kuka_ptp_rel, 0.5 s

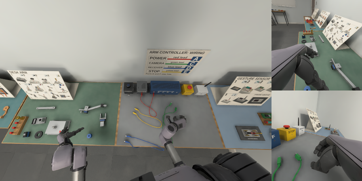R joints -35 -3 100 -67 -69 142, 221 -402 854, 42 -36 -83, -30 -92 25, 26, tips 15 27 124, 22 67 125, 5 67 125, -11 40 66, -27 37 59. L joints -28 19 132 -13 -70 103, 367 370 993, 54 -29 -79, -29 -95 15, 96, tips 15 12 123, 26 -105 124, 5 -106 125, -16 -106 122, -40 -102 103. Torso joints 565. Base. Head -18 65. Camera 218 -19 1656, 40 -13 -91, -31 -95 0

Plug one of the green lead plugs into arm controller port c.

R: PTP_REL {A1 -2.20, A2 3.95, A3 1.98, A4 3.52, A5 -2.46, A6 -0.88}
R: GRIP(6.8)
R: SET_thumb({thumb_x 0.6, thumb_y 9.0, thumb_z -2.0})
R: SET_index({index_x -0.6, index_y -4.0, index_z -0.5})
R: SET_middle({middle_x 0.0, middle_y -4.3, middle_z -1.1})
R: SET_little({little_x 0.1, little_y 0.0, little_z -1.0})
L: PTP_REL {A1 -0.08, A2 -0.11, A3 0.03, A4 -0.06, A5 0.04, A6 -0.05}
